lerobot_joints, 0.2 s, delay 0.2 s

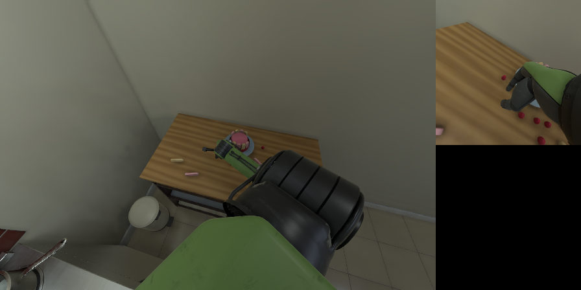R joints -9 26 104 -70 67, 427 -349 977, 10 15 -98, 59 -81 -6, 13, tips 15 27 125, 15 67 126, 7 43 74, -10 41 65. Torso joints 944. Base. Camera 103 -49 1689, 42 -40 -82, -68 -73 0
{"j1.pos": -9.2, "j2.pos": 26.3, "j3.pos": 104.2, "j4.pos": -70.4, "j5.pos": 67.3, "grip.pos": 14, "thumb_x.pos": 15.2, "thumb_y.pos": 26.8, "thumb_z.pos": 124.5, "index_x.pos": 15.4, "index_y.pos": 67.2, "index_z.pos": 125.9, "middle_x.pos": 6.6, "middle_y.pos": 42.9, "middle_z.pos": 73.7, "ring_x.pos": -10.3, "ring_y.pos": 40.7, "ring_z.pos": 65.4, "t1.pos": 944.2, "forward.pos": 0.0, "left.pos": 0.0, "turn_left.pos": 0.0}

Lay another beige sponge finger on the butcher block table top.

{"j1.pos": 3.2, "j2.pos": 32.5, "j3.pos": 94.5, "j4.pos": -93.6, "j5.pos": 69.7, "grip.pos": 14, "thumb_x.pos": 15.2, "thumb_y.pos": 26.9, "thumb_z.pos": 124.5, "index_x.pos": 15.3, "index_y.pos": 67.9, "index_z.pos": 125.9, "middle_x.pos": 6.6, "middle_y.pos": 43.0, "middle_z.pos": 74.1, "ring_x.pos": -10.3, "ring_y.pos": 40.7, "ring_z.pos": 65.5, "t1.pos": 944.2, "forward.pos": 0.0, "left.pos": 0.0, "turn_left.pos": 0.0}
